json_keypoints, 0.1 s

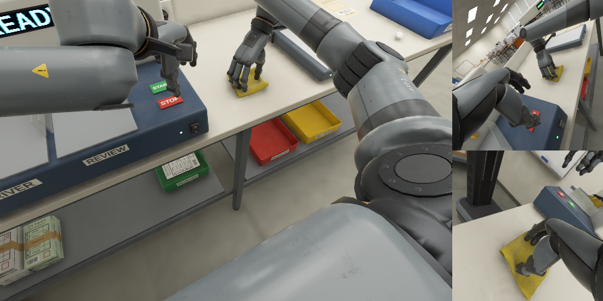R 581 -366 819, -5 0 -100, -33 94 2, 54, tips 16 11 124, 27 82 125, 6 82 125, -16 82 121. L 485 -131 991, 13 -12 -98, -75 64 -18, 64, tips 17 -7 123, 27 -87 125, 6 -87 125, -13 -40 67. Head -28 56. Camera 113 -33 1273, 50 -26 -83, -47 -88 0
{"right": {"points": [587.7, -365.6, 939.1, 593.4, -400.7, 818.7, 569.2, -330.8, 819.9], "thumb": [16.4, 11.3, 124.1], "index": [26.7, 81.7, 124.8], "middle": [5.6, 81.9, 124.5], "ring": [-15.7, 81.8, 120.6]}, "left": {"points": [469.7, -116.9, 1108.9, 453.7, -104.5, 983.4, 516.4, -158.0, 998.1], "thumb": [17.2, -6.8, 123.3], "index": [27.2, -87.0, 125.0], "middle": [5.6, -87.0, 124.5], "ring": [-13.1, -40.0, 66.7]}, "head": [-0.489, 0.976]}

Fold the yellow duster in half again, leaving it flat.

{"right": {"points": [584.1, -367.0, 935.9, 583.7, -402.5, 815.4, 571.7, -329.4, 816.7], "thumb": [16.6, 11.5, 124.2], "index": [26.4, 82.0, 124.8], "middle": [5.6, 82.5, 124.2]}, "left": {"points": [469.9, -117.7, 1108.7, 453.8, -105.2, 983.3, 516.6, -158.7, 997.9], "thumb": [17.1, -6.2, 123.7], "index": [27.7, -87.1, 125.0], "middle": [5.6, -86.7, 124.5], "ring": [-13.3, -40.9, 66.3]}, "head": [-0.487, 0.975]}
